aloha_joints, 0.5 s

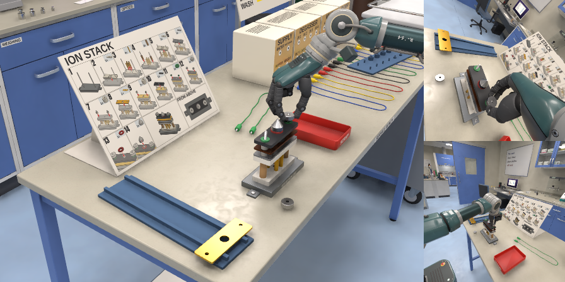R joints 118 98 -112 104 -75 63 151, 439 -426 145, 0 0 -100, 85 53 0, 18, tips 16 28 124, 24 61 126, 7 62 125, -10 40 61, -21 40 55. Torso joints 678. Base. Camera 167 528 636, 38 -78 -50, -90 -44 0
[2.062, 1.709, -1.963, 1.807, -1.314, 1.098, 2.629, 0.19, 0.016, 0.028, 0.124, 0.024, 0.061, 0.126, 0.007, 0.062, 0.125, -0.010, 0.040, 0.061, -0.021, 0.040, 0.055, 0.678, 0.000, 0.000, 0.000]

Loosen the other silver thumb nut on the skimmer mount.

[2.030, 1.361, -2.104, 1.362, -0.825, 1.598, 1.417, 0.03, 0.016, 0.043, 0.120, 0.023, 0.053, 0.124, 0.006, 0.054, 0.122, -0.010, 0.041, 0.057, -0.021, 0.042, 0.051, 0.679, 0.000, 0.000, 0.000]
